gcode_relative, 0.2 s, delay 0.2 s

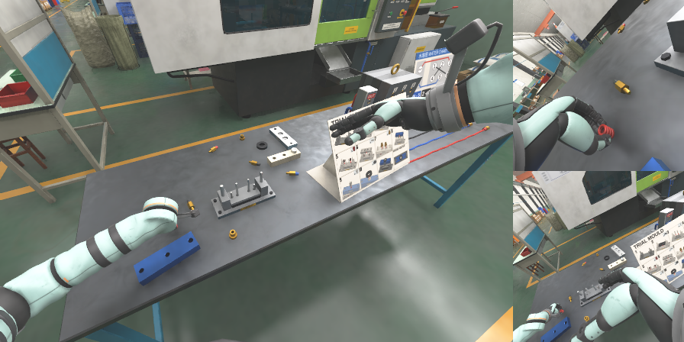R 428 -101 417, -18 86 -48, 92 -3 -40, 81, tips 13 -10 103, 18 89 104, 3 89 105. L 459 323 22, 0 0 -100, -76 -65 0, 11, tips 13 -28 104, 18 -53 105, 3 -49 105. Base. Camera 124 9 612, 72 8 -69, 10 -99 -1

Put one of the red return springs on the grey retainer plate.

T2 G91 G1 X11.6 Y-17.0 Z29.0 A0.0 B-0.1 C-1.9 S0.0
